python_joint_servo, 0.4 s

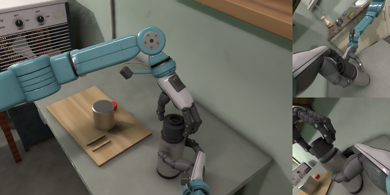R joints 44 9 -35 73 80 -28 31, 621 48 104, 1 98 -17, 100 -1 1, 64, tips 15 8 124, 21 88 126, 4 88 125. L joints 94 10 -63 45 97 -81 -50, 620 51 193, 1 -1 -100, -14 99 -1, 69, tips 15 -3 124, 21 -87 126, 3 -87 126. Torso joints 291. Camera 217 -274 673, 54 58 -61, 75 -65 4
right.servo_j([0.775, 0.162, -0.603, 1.277, 1.388, -0.495, 0.546])
right.gripper.move(0.064)
right.move_thumb(0.015, 0.008, 0.124)
right.move_index(0.021, 0.088, 0.126)
right.move_middle(0.004, 0.088, 0.125)
left.servo_j([1.647, 0.183, -1.096, 0.779, 1.686, -1.418, -0.875])
left.gripper.move(0.069)
left.move_thumb(0.015, -0.003, 0.124)
left.move_index(0.021, -0.087, 0.126)
left.move_middle(0.003, -0.087, 0.126)
torso.move(0.291)

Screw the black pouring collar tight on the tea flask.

right.servo_j([0.775, 0.162, -0.603, 1.276, 1.391, -0.495, 0.543])
right.gripper.move(0.050)
right.move_thumb(0.018, 0.046, 0.116)
right.move_index(0.020, 0.064, 0.123)
right.move_middle(0.004, 0.073, 0.122)
left.servo_j([1.639, 0.203, -1.106, 0.831, 1.661, -1.392, -0.778])
left.gripper.move(0.071)
left.move_index(0.021, -0.090, 0.126)
left.move_middle(0.004, -0.090, 0.125)
